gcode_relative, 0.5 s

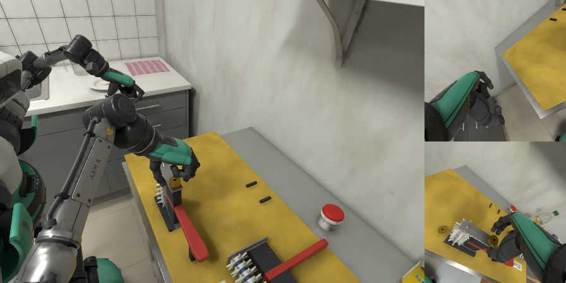R 428 -196 221, 0 -1 -100, 100 -2 0, 37, tips 15 21 124, 24 73 125, 6 73 125, -10 40 64, -21 39 57. L 417 219 210, 0 0 -100, -100 0 0, 28, tips 16 -17 107, 16 -77 107, 6 -44 74, -10 -40 66, -22 -39 60. Base. Camera 299 -564 613, 42 69 -59, 87 -49 6

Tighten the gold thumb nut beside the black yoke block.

T1 G91 G1 X-1.9 Y-2.3 Z-0.3 A-0.2 B-0.1 C62.3 S37.2
T1 M100 (ring) 0.0 -0.3 1.2
T1 M100 (little) -0.2 0.0 1.0
T2 G91 G1 X0.0 Y0.0 Z0.0 A0.0 B0.0 C0.0 S27.7
